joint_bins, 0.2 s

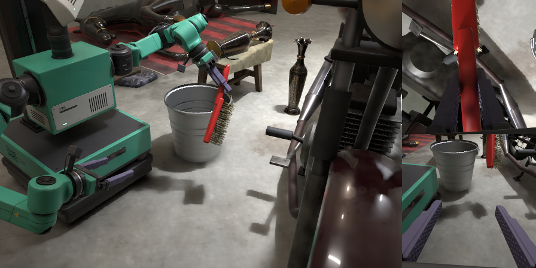R joints 48 65 -57 89 -35 78 -89, 411 -108 321, -17 93 -32, 99 15 -7, 80. L joints 85 101 -58 122 -102 84 -90, 419 373 386, 59 26 -77, -79 41 -46, 22. Torso joints 34. Camera 1084 -552 921, -54 65 -54, 76 64 0

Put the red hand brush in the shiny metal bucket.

128 128 128 128 128 128 128 255 151 140 131 127 134 151 103 0 128
